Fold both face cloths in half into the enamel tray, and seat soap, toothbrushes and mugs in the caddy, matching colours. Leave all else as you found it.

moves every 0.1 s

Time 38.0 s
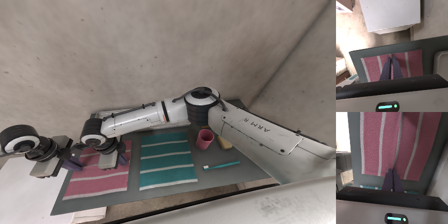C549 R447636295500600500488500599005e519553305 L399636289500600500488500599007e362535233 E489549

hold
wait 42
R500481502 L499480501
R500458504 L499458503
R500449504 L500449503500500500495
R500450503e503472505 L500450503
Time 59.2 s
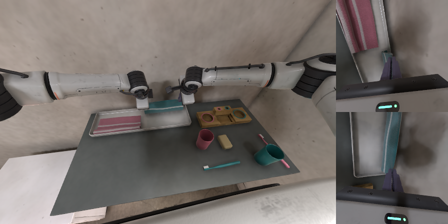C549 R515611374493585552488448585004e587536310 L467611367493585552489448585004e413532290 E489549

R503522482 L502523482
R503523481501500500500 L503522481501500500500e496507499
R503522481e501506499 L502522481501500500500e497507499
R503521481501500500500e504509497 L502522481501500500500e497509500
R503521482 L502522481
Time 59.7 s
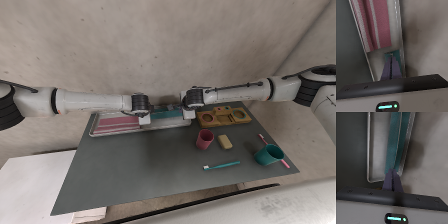C549 R517625362493584553488446583004e590542309 L468625356493584554488446583004e411538290 E489549

R503521482 L503520482
R503518483 L502517483499500500500
R502513484499500500500 L502513484498500500500
R502509485498500500500 L502509485
R502505489 L501505489499500500500
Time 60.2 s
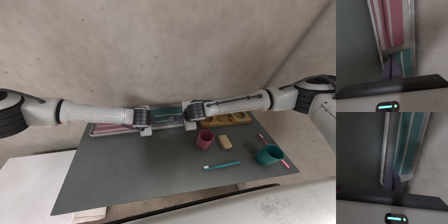C549 R518632353493585552488447584004e592547308 L470633347493585552488447584004e411542290 E489549

L500502496
L500501499
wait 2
R500500500
hold
L500499500
hold
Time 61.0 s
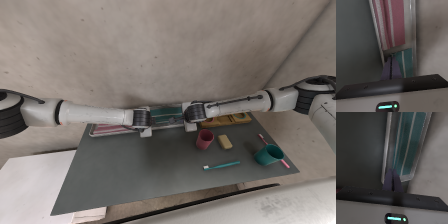C549 R518633353493585552488448584004e592547307 L470633346493585552488448584004e410543289 E489549

hold
hold
R500500500500500500515 L500500500500500500515
hold
hold
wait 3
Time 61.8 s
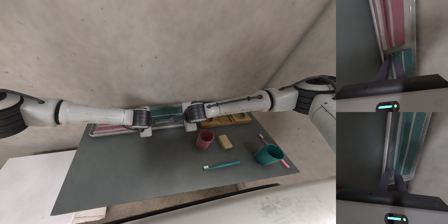C549 R518633353493585552488448584019e592547307 L470633346493585552488448585019e410543289 E489549

R501492497500500500505 L500492497500500500505
R501477492 L501478492
R502465489499500500503e509479498 L499468487499500500503
R503460489 L493468484498499500500
R507458489496499499511 L481473479496499499510
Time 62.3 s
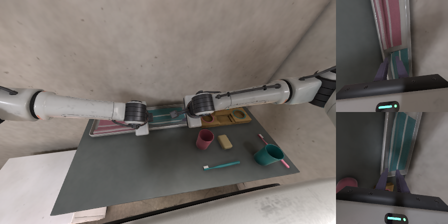C549 R519617348493586551488449585036e596540306 L467619339493586550488450585036e406535288 E489549

R515455488492499498500 L467477472493500499500e464477479
R526459484489499498518 L459480467490500499514
R538471478488499498500 L458481466488500499500
R547484474487498498515 L458482466487500499514
R551494472487498498500 L457481466487500498500
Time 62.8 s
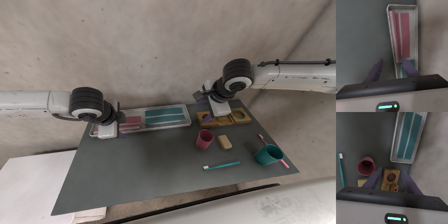C549 R536601338494594534485466593072e612530294 L447609323495594534487465593065e384525272 E489549

R552502471487499497515 L457481466487500498513
R551507471487499497500 L457481465486500499500
R549516473487499497500 L457480465486500499500
R545527474487499497500 L457480466487500499500
R535538479488499497500 L456481466488500499500
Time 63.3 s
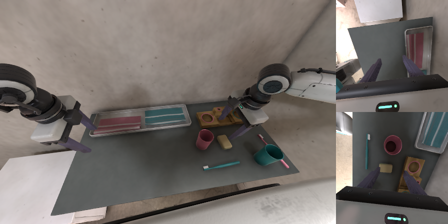C549 R565610321498600508481492598087e627534274 L421597302499600509487491599078e368523247 E489549

R523548487490499498500 L456480467489499499500
R513541493493499498503 L467485474492499499503
R505519497 L484493488496500500500
hold
R500500500
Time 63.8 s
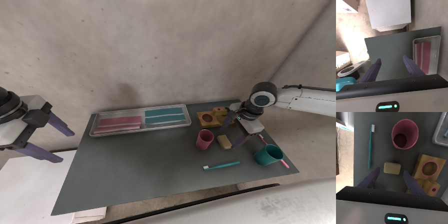C549 R570623318500600500480500598090e627537273 L410592294500600501486499599081e363525234 E489549

L500501500
hold
hold
hold
R500512500
R500524500
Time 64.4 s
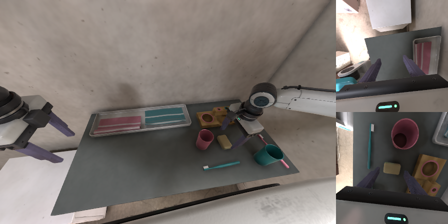C549 R570624319500600500480500598090e627538274 L410592294500600500486500599081e364525234 E489549

R500524500
R500518500e498501505
R500510500 Le501496500
R500503500
hold
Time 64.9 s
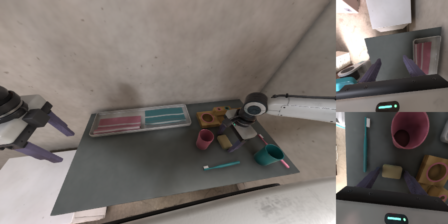C549 R570633318500600500480500598090e625538276 L410591294500600500486500599081e364524234 E489549

hold
R500500500500501500460
R500500500500501500460
R500500500500500500460
R500500500500499500460
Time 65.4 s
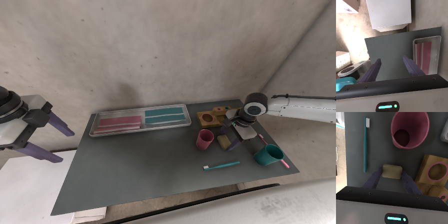C549 R570633318500600500480500598071e625538276 L410591294500600500486500599081e364524234 E489549

R500500500500500500490
R500500500500500500490
R500500500500500500490
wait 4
R502486506500508500500
R504474512500517500500
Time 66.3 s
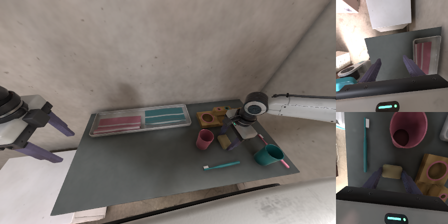C549 R570631319500600500485500599070e626538276 L410591294500600500486500599081e364524234 E489549

R505475517500522500500
R506482520500525500500
R506487521500527500500 L500500500
R506489522500527500500
R507491521500527499500
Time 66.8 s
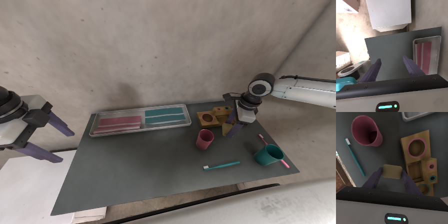C549 R573621329500600500528501596070e624536278 L410591294500600500486500599081e364524234 E489549

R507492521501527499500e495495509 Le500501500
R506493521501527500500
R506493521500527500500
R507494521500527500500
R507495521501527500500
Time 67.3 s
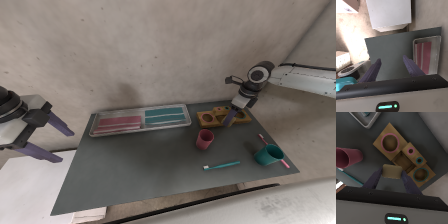C549 R577617342500600500577500564070e621535283 L410591294500600500486500599081e364524234 E489549

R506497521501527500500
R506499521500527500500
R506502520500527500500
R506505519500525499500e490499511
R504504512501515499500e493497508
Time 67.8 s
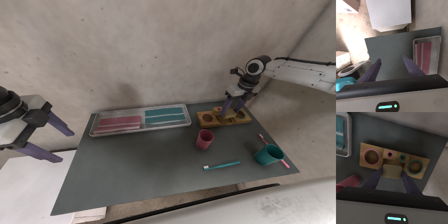C549 R581618353500600499598500517070e616535289 L410591294500600500486500599081e364524234 E489549

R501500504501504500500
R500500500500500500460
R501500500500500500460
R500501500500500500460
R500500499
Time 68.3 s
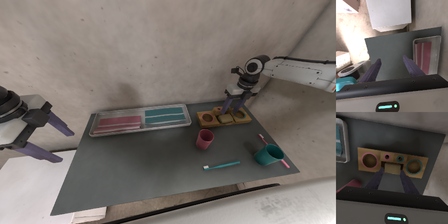C549 R581617354500600500599500513060e616534290 L410591294500600500486500599081e364524234 E489549

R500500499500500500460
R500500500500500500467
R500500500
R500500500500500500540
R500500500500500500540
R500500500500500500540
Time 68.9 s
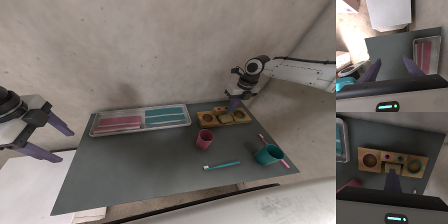C549 R581617354500600500599500513000e616534290 L410591294500600500486500599081e364524234 E489549

R500500500500500500540
R500500500500500500540
R500500500500500500540
R500500500500500500540
R500500500500500500534
